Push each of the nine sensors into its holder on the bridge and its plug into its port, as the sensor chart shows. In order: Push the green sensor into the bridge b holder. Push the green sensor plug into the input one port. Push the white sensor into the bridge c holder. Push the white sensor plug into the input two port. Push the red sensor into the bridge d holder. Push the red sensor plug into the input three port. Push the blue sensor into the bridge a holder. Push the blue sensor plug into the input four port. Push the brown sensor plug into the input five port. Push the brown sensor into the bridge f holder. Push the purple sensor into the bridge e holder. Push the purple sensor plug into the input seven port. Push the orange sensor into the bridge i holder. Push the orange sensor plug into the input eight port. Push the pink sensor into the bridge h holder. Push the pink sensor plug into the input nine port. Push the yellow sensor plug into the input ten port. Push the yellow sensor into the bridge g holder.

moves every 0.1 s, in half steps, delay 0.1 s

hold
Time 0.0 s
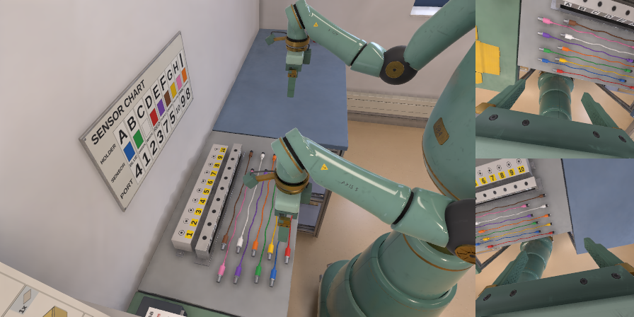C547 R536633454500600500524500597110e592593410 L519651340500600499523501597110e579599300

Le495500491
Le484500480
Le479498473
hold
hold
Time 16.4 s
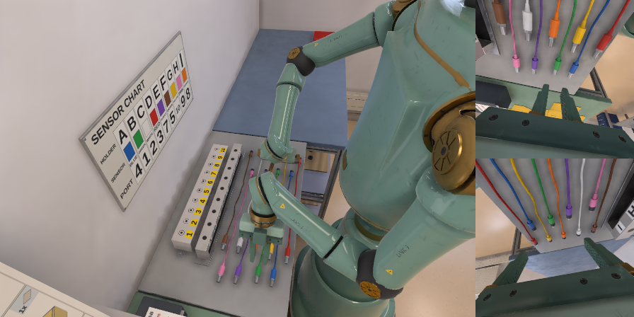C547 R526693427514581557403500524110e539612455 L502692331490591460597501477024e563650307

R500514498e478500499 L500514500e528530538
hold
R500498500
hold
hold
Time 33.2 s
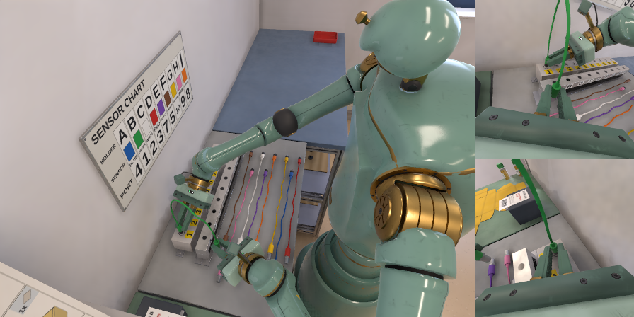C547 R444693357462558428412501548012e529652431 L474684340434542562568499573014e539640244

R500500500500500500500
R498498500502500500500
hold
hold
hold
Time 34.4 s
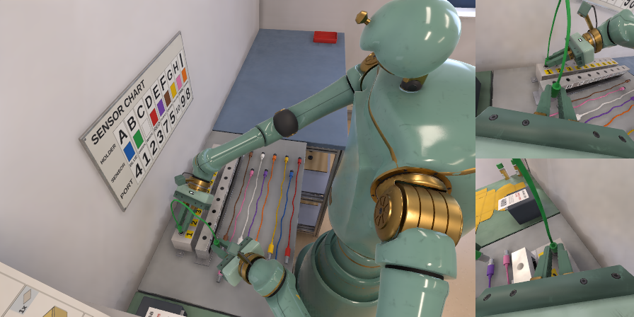C547 R444694357461558428412501548012e530652430 L474684340434542562568499573014e539640244

R500516502
R500518502
R500520502
R500522502
hold
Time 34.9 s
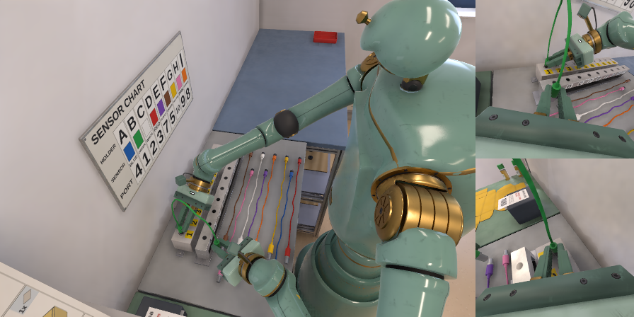C547 R444694357461557428412500548012e530652430 L474684340434542562568500573014e539640244

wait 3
R498522502
hold
R500520502
hold
hold
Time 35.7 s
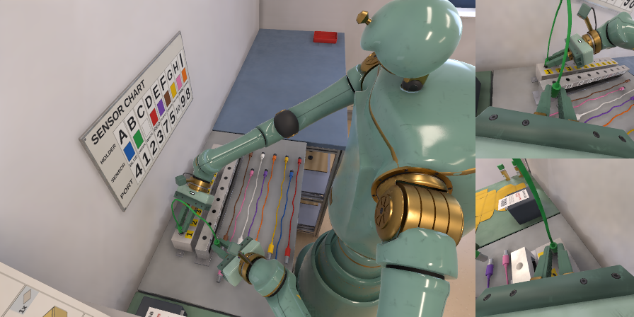C547 R444694357461557428412500548012e530653430 L474684340434542562568499573014e539640244

hold
R500518502
R500512502
R500506502
R500500502
R500494502
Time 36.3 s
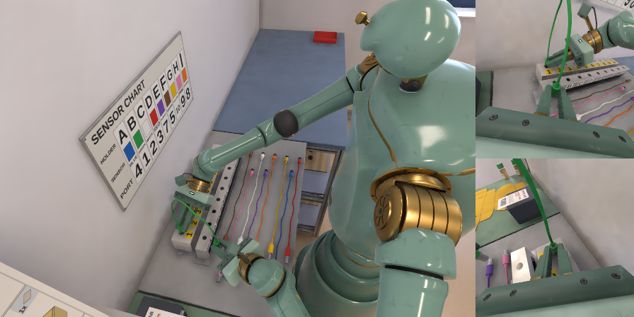C547 R444694357461558428412500548012e530652431 L473684340434542562568499573014e539640244

R500488502
R500486502
hold
R500492502
hold
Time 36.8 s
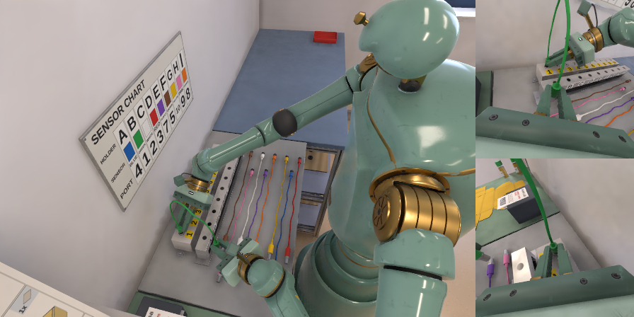C547 R444694357462559429412500548012e529652431 L473684340434542562568499573014e539640244

R500496502
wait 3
R500498502
R500502502
hold
hold
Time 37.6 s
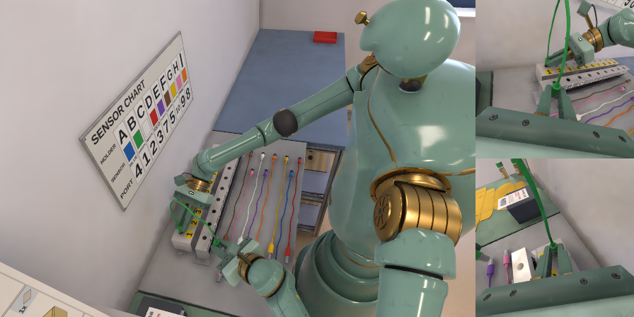C547 R444694357461558429412500548012e529652431 L473684340434542562568499573014e539640244

R500506500
hold
R500510502
hold
hold
R500510502
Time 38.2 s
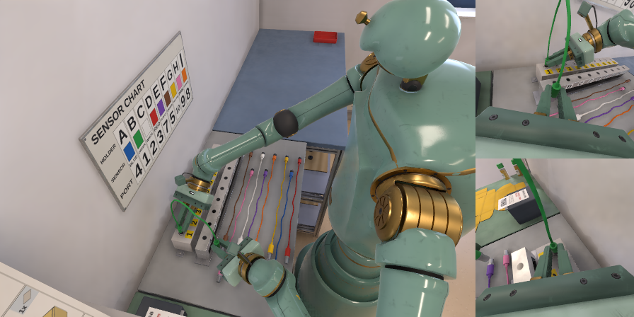C547 R444694357461558428412500548012e529652431 L474684340434542562568499573014e539640244

hold
hold
R500510502
R500512502
R500514502
R500514502
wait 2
R500516502
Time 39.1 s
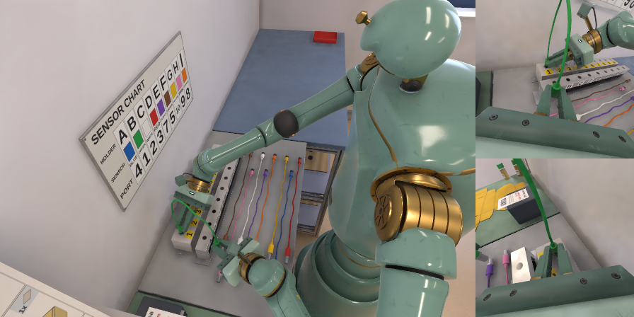C547 R444694357461557428412500548012e530652430 L474684340434542562568499573014e539640244

R500518502
R502520502
R502522502
hold
hold
R500524502
